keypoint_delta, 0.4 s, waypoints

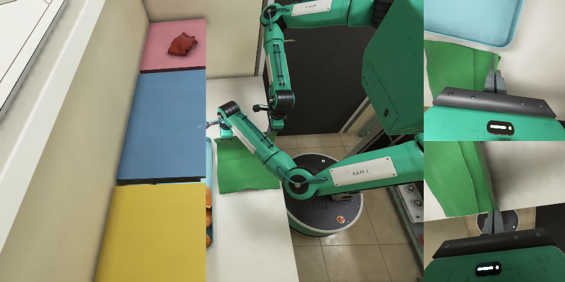R 201 891 554, -9 99 -6, -2 5 100, 3. L -17 901 535, -14 99 3, -5 -4 100, 3. Base. Camera 1027, -7 86 50, 100 8 0

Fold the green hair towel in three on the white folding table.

R500477460502503528502499519 L498475460502498516501501525 B500500500
